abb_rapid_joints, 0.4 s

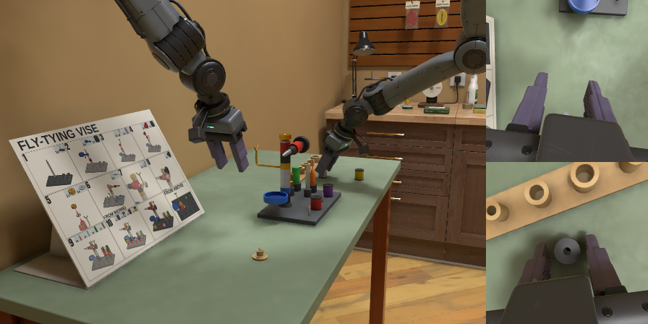R joints 12 24 -46 73 -21 -33 33, 463 -124 32, 39 27 -88, 58 -82 0, 42. L joints -24 88 -70 130 19 -20 25, 94 298 179, 26 -33 -91, -80 -60 0, 44. Torso joints 706. Base. Camera -839 594 424, 92 -32 -24, -33 -94 -3
T_ROB_R: MoveAbsJ [12.1,23.7,-45.5,73.1,-21.3,-33.5,32.8], vmax, fine, tool0;
T_ROB_R: g_MoveTo 42.3;
T_ROB_L: MoveAbsJ [-24.1,87.8,-69.9,130.0,19.5,-20.1,25.3], vmax, fine, tool0;
T_ROB_L: g_MoveTo 43.8;
Set_torso [706.1];
Set_base [0.0,0.0,0.0];

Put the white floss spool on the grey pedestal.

T_ROB_R: MoveAbsJ [12.9,22.9,-45.7,71.0,-21.1,-32.6,32.2], vmax, fine, tool0;
T_ROB_L: MoveAbsJ [-24.1,87.7,-69.9,130.0,19.5,-20.1,25.3], vmax, fine, tool0;
